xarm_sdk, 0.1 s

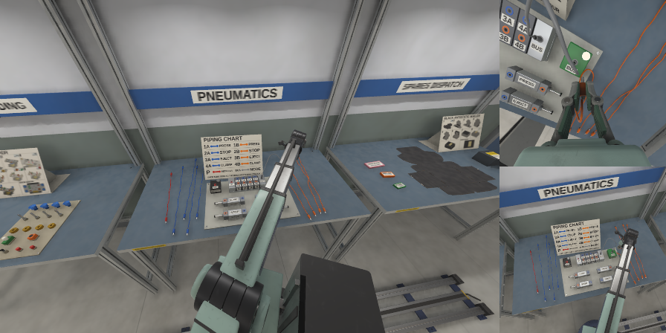R -29 -747 176, 15 -12 -98, -58 -81 1, 10. Base. Camera -23 88 852, 20 -74 -65, -96 -27 0
arm.set_servo_cartesian([-29.4, -747.3, 175.6, 179.6, -11.1, -35.5])
arm.set_gripper_position(92)
base.move(0.0, 0.0, 0.0)

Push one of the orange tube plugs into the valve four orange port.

arm.set_servo_cartesian([10.1, -687.8, 181.9, 180.1, 2.7, -28.0])
arm.set_gripper_position(0)
